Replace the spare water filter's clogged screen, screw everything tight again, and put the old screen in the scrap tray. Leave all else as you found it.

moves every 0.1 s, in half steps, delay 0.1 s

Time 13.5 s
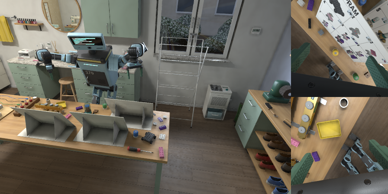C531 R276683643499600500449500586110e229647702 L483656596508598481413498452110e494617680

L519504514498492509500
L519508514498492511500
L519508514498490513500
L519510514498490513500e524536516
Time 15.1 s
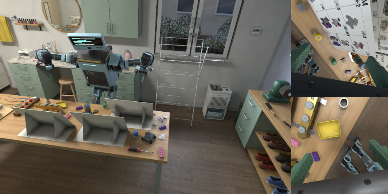C531 R276683643499600500449500586110e229647702 L487668602467591476435460436110e510651684

L441510469500510520500
L432502467499512516500
L426496466499514515500e486530440
L422488467498514513500
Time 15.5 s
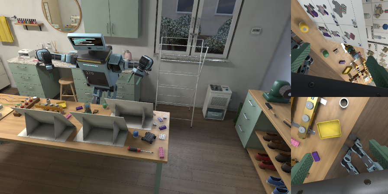C531 R277683643499600500449500586110e230646702 L472670595452585480436450442110e508662670

L420480469498516511500
L417476474499516506500e469514429
L416464476496516503500e475472448
L411456484496518501500e474456454
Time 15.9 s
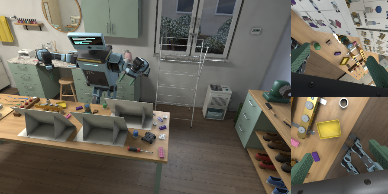C531 R276683643499600500449500586110e230646702 L458667589445582485434446448110e503667659

L401452488493522497500e464456444
L400460492492526491500e460460443
L400472498489536486500e456460446
L397482507484548481500e450456447
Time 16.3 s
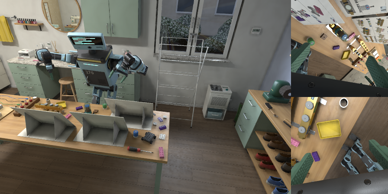C531 R276683643499600500449500586110e230646702 L436657587446584491423447464110e493656645

Re500498502 L395490517481558477500e445450450
L402500522482562473500e442450457
L413508526484560473500e443452463
L428504525485556475500e448448474
